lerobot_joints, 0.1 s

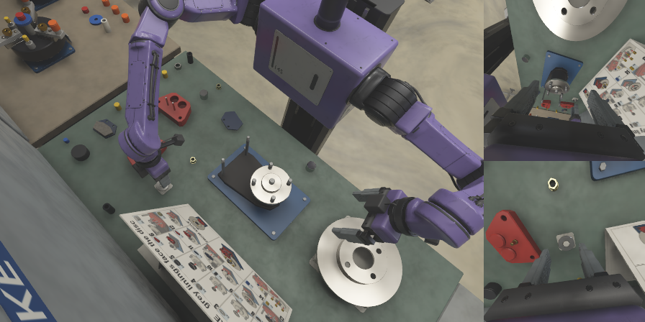R joints 113 15 51 73 -34 -81 67, 584 -96 75, 0 0 -100, 0 100 0, 55. L joints 147 102 63 120 -13 -130 -1, 355 355 254, 9 -46 -88, 98 18 0, 94. Torso joints 703. Base. Camera 676 293 888, -34 -28 -90, -71 70 5
{"right_j1.pos": 112.8, "right_j2.pos": 15.0, "right_j3.pos": 51.3, "right_j4.pos": 73.3, "right_j5.pos": -34.1, "right_j6.pos": -80.9, "right_j7.pos": 67.2, "right_grip.pos": 58, "left_j1.pos": 147.5, "left_j2.pos": 101.9, "left_j3.pos": 63.2, "left_j4.pos": 120.3, "left_j5.pos": -12.7, "left_j6.pos": -129.9, "left_j7.pos": -0.8, "left_grip.pos": 100, "t1.pos": 703.4, "forward.pos": 0.0, "left.pos": 0.0, "turn_left.pos": 0.0}

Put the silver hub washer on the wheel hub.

{"right_j1.pos": 108.4, "right_j2.pos": 13.9, "right_j3.pos": 51.4, "right_j4.pos": 71.1, "right_j5.pos": -37.5, "right_j6.pos": -78.1, "right_j7.pos": 66.5, "right_grip.pos": 58, "left_j1.pos": 147.4, "left_j2.pos": 102.1, "left_j3.pos": 63.0, "left_j4.pos": 120.5, "left_j5.pos": -12.9, "left_j6.pos": -129.8, "left_j7.pos": -0.9, "left_grip.pos": 100, "t1.pos": 704.8, "forward.pos": 0.0, "left.pos": 0.0, "turn_left.pos": 0.0}
